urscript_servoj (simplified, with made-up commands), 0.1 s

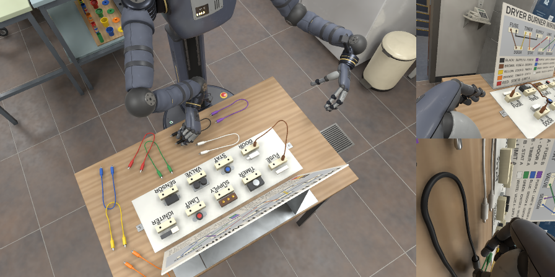R joints 74 29 -137 121 22 -115 96, 369 -284 19, 1 -80 -60, 100 1 0, 10, tips 15 29 125, 15 65 126, 6 43 74, -10 40 66, -21 39 60. L joints 17 31 2 88 88 -74 -1, 539 236 140, -15 -79 -59, -96 25 -9, 96, tips 15 12 123, 21 -106 124, 4 -106 125, -13 -107 122, -28 -104 102. Torso joints 767. Camera 941 -442 1131, -42 20 -89, 51 86 -4
right: servoj([1.2891, 0.5090, -2.3851, 2.1150, 0.3884, -2.0049, 1.6692])
right: rq_move(229)
right: set_thumb([0.015, 0.029, 0.125])
right: set_index([0.015, 0.065, 0.126])
right: set_middle([0.006, 0.043, 0.074])
right: set_ring([-0.010, 0.040, 0.066])
right: set_little([-0.021, 0.039, 0.060])
left: servoj([0.2912, 0.5495, 0.0398, 1.5352, 1.5365, -1.2860, -0.0168])
left: rq_move(0)
left: set_thumb([0.015, 0.012, 0.123])
left: set_index([0.021, -0.106, 0.124])
left: set_middle([0.004, -0.106, 0.125])
left: set_ring([-0.013, -0.107, 0.122])
left: set_little([-0.028, -0.104, 0.102])
set_torso([0.767])

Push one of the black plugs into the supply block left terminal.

right: servoj([1.2832, 0.4933, -2.4011, 2.0927, 0.3923, -1.9896, 1.6861])
right: set_thumb([0.015, 0.030, 0.125])
left: servoj([0.2910, 0.5493, 0.0398, 1.5344, 1.5366, -1.2858, -0.0177])
